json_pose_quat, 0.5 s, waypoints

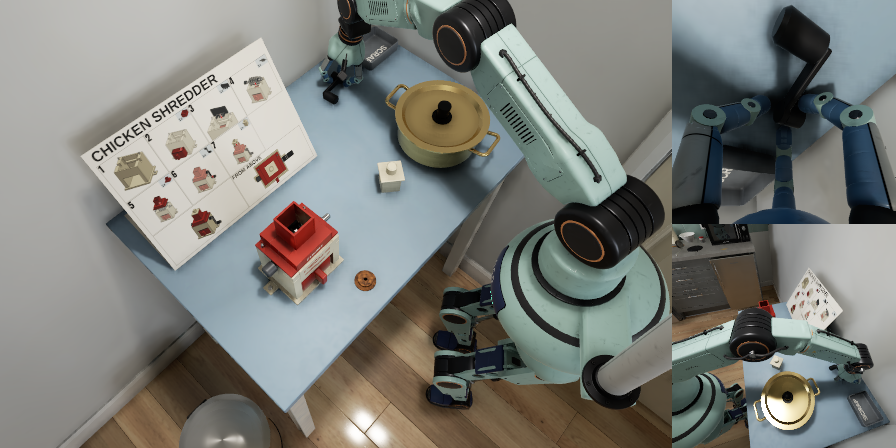R 518 -465 20, 19 -9 -98, 88 -42 21, 33, tips 0 -24 147, 22 12 147, -21 12 147. Base. Camera 318 470 961, 11 -47 -88, -98 -21 0
{"arm": {"position": [0.518, -0.465, 0.020], "rotation": [0.091, 0.839, 0.533, 0.057], "gripper": 0.033, "thumb": [0.000, -0.024, 0.147], "index": [0.022, 0.012, 0.147], "middle": [-0.021, 0.012, 0.147]}, "base": [0.000, 0.000, 0.000]}

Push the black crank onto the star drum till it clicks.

{"arm": {"position": [0.519, -0.465, 0.018], "rotation": [0.093, 0.839, 0.533, 0.058], "gripper": 0.020, "thumb": [0.000, -0.015, 0.146], "index": [0.017, 0.010, 0.147], "middle": [-0.018, 0.011, 0.147]}}
